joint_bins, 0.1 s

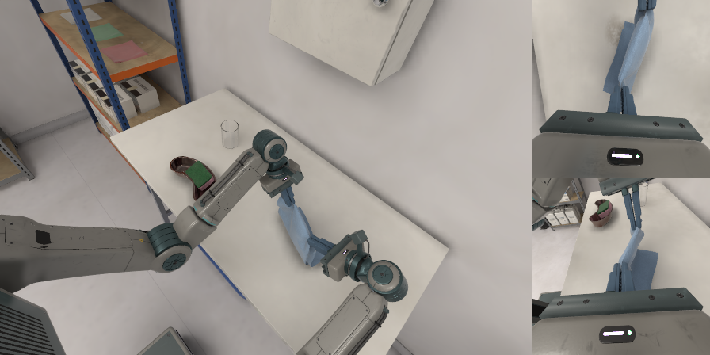R joints 36 4 80 66 -101 -65, 671 -91 135, 4 87 -49, 100 -4 -1, 2. L joints 46 -13 77 12 -110 -88, 720 43 133, 16 -38 -91, -96 16 -23, 3. Torso joints 814. Camera 312 -197 793, 49 41 -77, 71 -70 8

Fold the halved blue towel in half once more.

138 131 115 135 130 126 0 140 127 113 127 133 130 0 128
